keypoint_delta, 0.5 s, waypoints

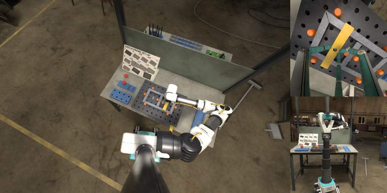R 205 1120 371, 0 100 -1, -92 0 40, 16, tips 0 -32 198, 3 4 197, -5 4 197. Base. Camera 2040, 0 93 36, 100 0 0

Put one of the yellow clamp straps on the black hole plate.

R499508500518500493488502506t500544483i484470486m517472487 B500500500
